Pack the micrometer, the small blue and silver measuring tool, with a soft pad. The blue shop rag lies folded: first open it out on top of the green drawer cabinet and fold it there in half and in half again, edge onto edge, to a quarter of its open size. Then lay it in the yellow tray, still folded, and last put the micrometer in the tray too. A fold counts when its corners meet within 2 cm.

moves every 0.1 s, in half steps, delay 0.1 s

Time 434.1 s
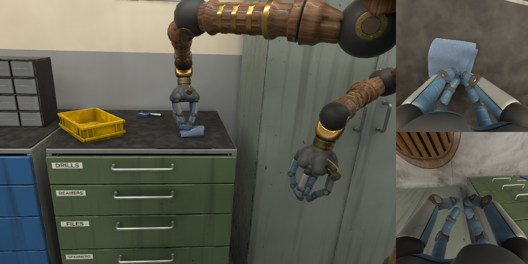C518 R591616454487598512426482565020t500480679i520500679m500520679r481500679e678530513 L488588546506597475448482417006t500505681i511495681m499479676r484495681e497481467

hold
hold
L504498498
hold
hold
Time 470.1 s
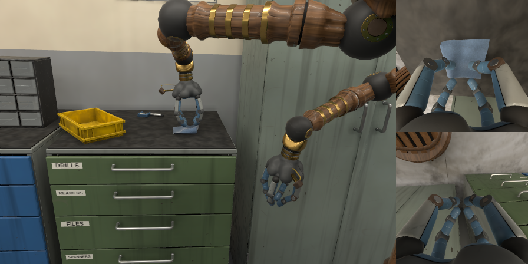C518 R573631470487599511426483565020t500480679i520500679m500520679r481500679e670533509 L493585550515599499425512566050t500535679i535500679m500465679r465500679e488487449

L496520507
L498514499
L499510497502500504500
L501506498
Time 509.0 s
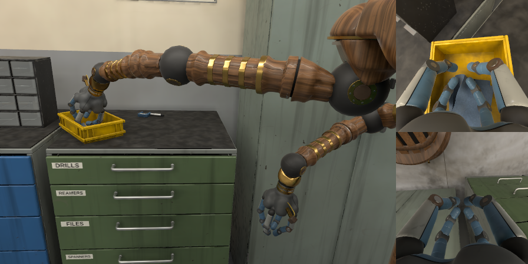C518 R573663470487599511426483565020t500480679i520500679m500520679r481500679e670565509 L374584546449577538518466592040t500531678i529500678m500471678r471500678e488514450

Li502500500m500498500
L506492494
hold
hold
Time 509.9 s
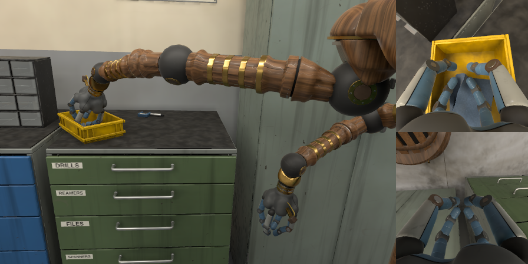C518 R573663470487599511426483565020t500480679i520500679m500520679r481500679e670565509 L374585545449577538518466592036t500527679i528500679m500472679r472500679e488513449

L504498493499500502500t500495500i495500500m500505500r505500500
L505498491t500495500i495500500m500505500r506500500
L505498491t500495500i495500500m500505500r506500500
L504498490499500502500t500495500i495500500m500505500r506500500
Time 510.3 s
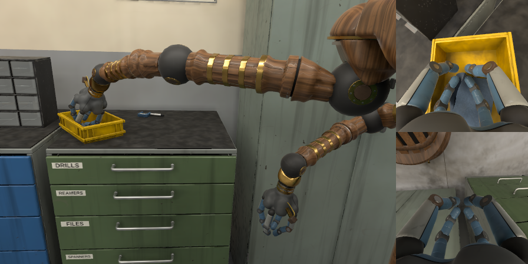C518 R573663470487599511426483565020t500480679i520500679m500520679r481500679e670565509 L374585545448577537518467593025t500521679i523500679m500477679r478500679e487513448

L504500490t500495500i495500500m500506500r506500500
L505500491t500494500i494500500m500506500r506500500
L505498491499500502500t500494500i494500500m500506500r507500500
L504498493t500494499i494500499m500506499r507500499
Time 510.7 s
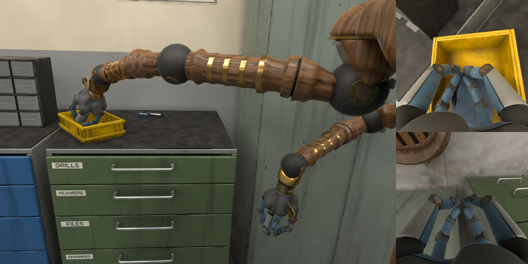C518 R573663470487599511426483565020t500480679i520500679m500520679r481500679e670565509 L374586543448577537518468593012t500515679i517500679m500484680r484500680e487512446

L504498493t500494500i494500500m500506500r507500499
L504500493t500494499i494500499m499507499r509500499
L504498493t500494499i494500499m499508498r510499500
Lt500492500i492500500m499511500r511499499
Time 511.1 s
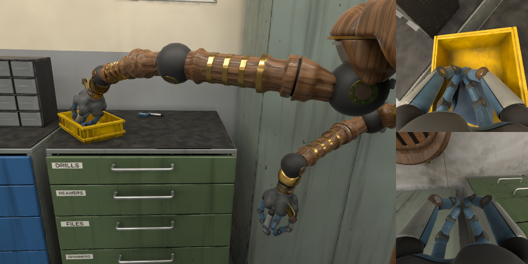C518 R573663470487599511426483565020t500480679i520500679m500520679r481500679e670565509 L374587542447577536519469593005t500511680i513500680m502486681r487501682e486512446

Lt500491500i491500501m498512499r508499497
Lt500491498i489500499r507499495
Lt500489495i489500494m498514494r514499494
Lt500485493i484500491m498520491r519499491
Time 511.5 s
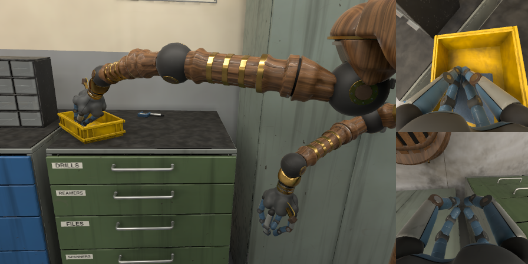C518 R573663470487599511426483565020t500480679i520500679m500520679r481500679e670565509 L374587542447577536519469593004t500510684i511500684m502487685r487501685e486512445

Lt500483491i480501488m498524488r524499488
Lr524499488
hold
Lt500484492
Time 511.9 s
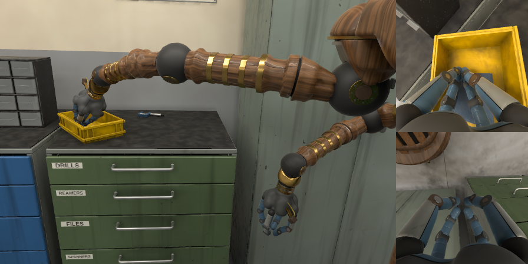C518 R573663470487599511426483565020t500480679i520500679m500520679r481500679e670565509 L374587542447577536519469593002t500509683i511499683m503487685r488501684e486512446

Lm497524488
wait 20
L504492498t500485493i482501490m497523489r522499489
L504488498t500496497i493501493m497512493r511499494
L504486498t500510497i509501496m497494496r493499496
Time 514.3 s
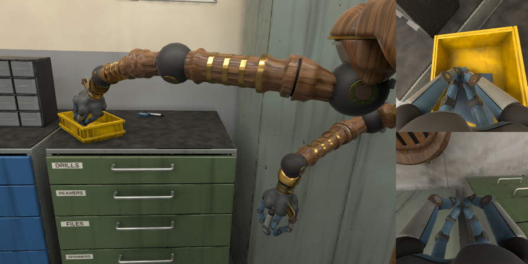C518 R573663470487599511426483565020t500480679i520500679m500520679r481500679e670565509 L374586542447577536519469593002t500509683i511499683m503487685r488501684e486512446

L504486498t500518495i516501496m498484495r483499495
L503486499t500519497i521501500m498478497r478499497
L503484499t500514499i514500500m499483497r483500497
L503478499t500506500i506500500m500492499r493500499e508504521
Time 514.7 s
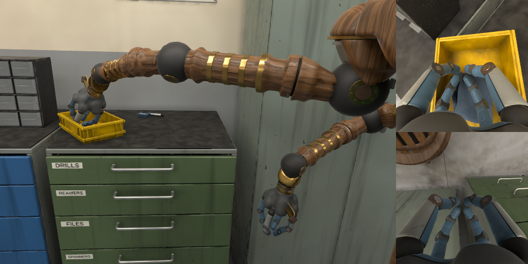C518 R573663470487599511426483565020t500480679i520500679m500520679r481500679e670565509 L373584543447577537519469593034t500526679i527500680m500473680r473500680e487511446

L501472498m500498498
L502464501504498500500
L503460507510496499500m500501500r501500500
L502458508511496497500
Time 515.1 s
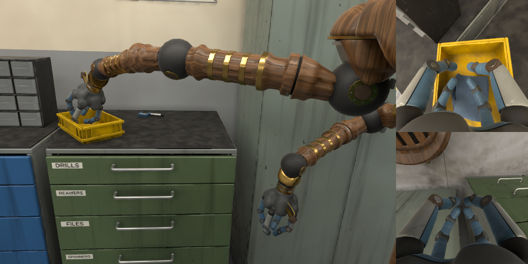C518 R573663470487599511426483565020t500480679i520500679m500520679r481500679e670565509 L373578544447576538518467593042t500530679i530500679m500469678r469500679e487508447

L503462507511498497500
L503476502
hold
hold
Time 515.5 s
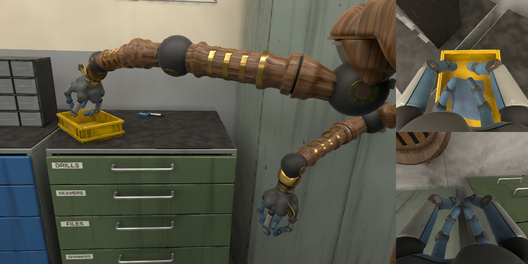C518 R573663470487599511426483565020t500480679i520500679m500520679r481500679e670565509 L372572546448575541516461591041t500530679i529500679m500469678r470500678e487507446

hold
L514472499494510506500t500497500i497500500m500502501r502500501
L525446501485522512500t500495500i495500500m500504501r504500501
L535444508484526514500m500505500r505500500e501466498
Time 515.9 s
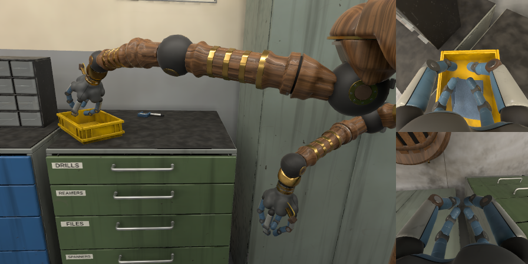C518 R573663470487599511426483565020t500480679i520500679m500520679r481500679e670565509 L374569546448574542522465591039t500528679i528500679m500470679r471500679e487503444

L542462519485528512500t500497499i496500498m500504498r504500498e505474508
L547480531483528513500t500493497i489500495m500511495r511500495e508488514
L550492540483528513500t500499500i500499500m500502500r501500500e509496520
L554498542485526512500t500501501i502500502
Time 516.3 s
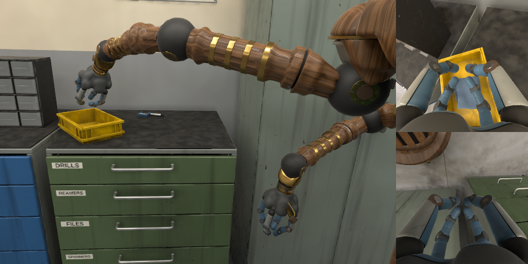C518 R573663470487599511426483565020t500480679i520500679m500520679r481500679e670565509 L383562552449574543544480587024t500522677i520500676m500478677r479500676e488495444

L552496541485526512500
L555494541483528513500m500498501
L557496542484528511500i501500500
L554496542485528512500
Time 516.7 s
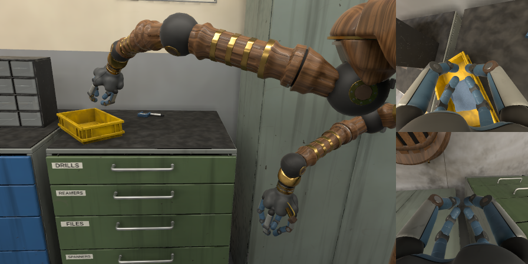C518 R573663470487599511426483565020t500480679i520500679m500520679r481500679e670565509 L394562562451575544563496577029t500524679i524500679m500476679r476500679e490493446

L552498541485526512500
L553502540485526512500e513502532
L555506541484528514500
L555510541486528515500
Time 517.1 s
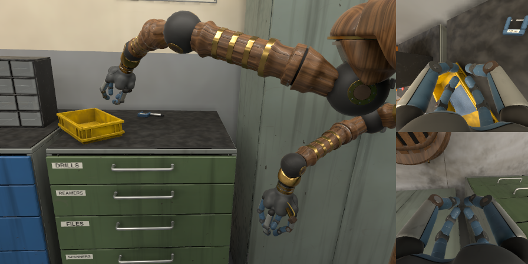C518 R573663470487599511426483565020t500480679i520500679m500520679r481500679e670565509 L405563572453575546578511562029t500524679i525500679m500476679r476500679e493491451

L557516542487528513500
L553520540487528513500
L553522540487528513500e510518537
L555522541487528513500
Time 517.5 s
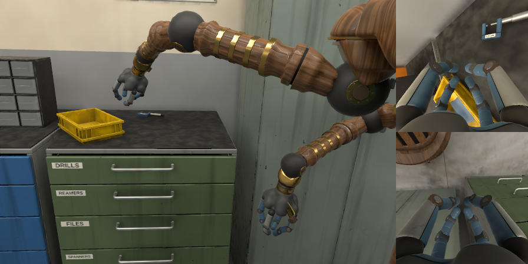C518 R573663470487599511426483565020t500480679i520500679m500520679r481500679e670565509 L417568581455575548587526542029t500524679i525500679m500476679r476500679e495492456

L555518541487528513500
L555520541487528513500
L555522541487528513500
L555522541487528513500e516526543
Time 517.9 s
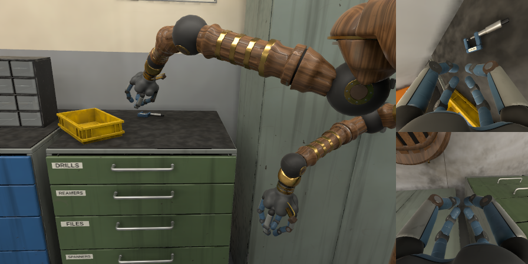C518 R573663470487599511426483565020t500480679i520500679m500520679r481500679e670565509 L429573591458576550590539519029t500524679i525500679m500476679r476500679e497495462

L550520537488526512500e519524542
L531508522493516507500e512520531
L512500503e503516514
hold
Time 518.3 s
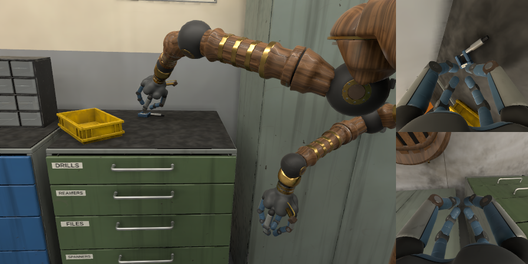C518 R573663470487599511426483565020t500480679i520500679m500520679r481500679e670565509 L437577598460577550589546501029t500524679i525500679m500476679r476500679e499496466

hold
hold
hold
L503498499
